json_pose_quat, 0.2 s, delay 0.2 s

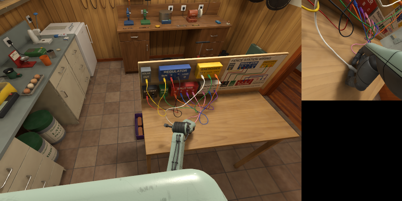R 333 506 -1, 12 -7 -99, 68 74 3, 11, tips 22 35 128, 24 78 130, 8 52 90, -14 49 80. Base. Head 83 48. Camera 39 78 847, 8 66 -74, 99 -12 0
{"arm": {"position": [0.333, 0.506, -0.001], "rotation": [0.071, 0.363, 0.929, -0.011], "gripper": 0.011, "thumb": [0.022, 0.035, 0.128], "index": [0.024, 0.078, 0.130], "middle": [0.008, 0.052, 0.090], "ring": [-0.014, 0.049, 0.080]}, "base": [0.000, 0.000, 0.000], "head": [1.452, 0.839]}

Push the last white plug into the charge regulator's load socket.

{"arm": {"position": [0.333, 0.506, -0.003], "rotation": [0.070, 0.363, 0.929, -0.011], "gripper": 0.004, "thumb": [0.022, 0.040, 0.128], "index": [0.024, 0.074, 0.130], "middle": [0.007, 0.052, 0.090], "ring": [-0.013, 0.048, 0.079]}}
